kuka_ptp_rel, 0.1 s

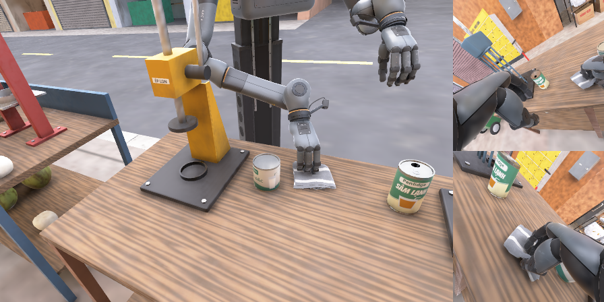R joints 18 30 -63 87 -13 -65 93, 523 -114 18, 7 -1 -100, 95 -31 7, 15, tips 17 31 124, 26 70 124, 6 55 125, -13 52 121. L joints 6 39 -32 128 15 -67 32, 508 130 234, 12 -5 -99, -93 33 -13, 40, tips 17 -18 124, 26 -75 125, 6 -75 125, -15 -75 121. Torso joints 706. Camera 1048 -492 502, -81 20 -55, 30 95 -10

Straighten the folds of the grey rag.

R: GRIP(7.5)
R: SET_thumb({thumb_x 0.0, thumb_y 2.6, thumb_z 0.2})
L: GRIP(40.1)
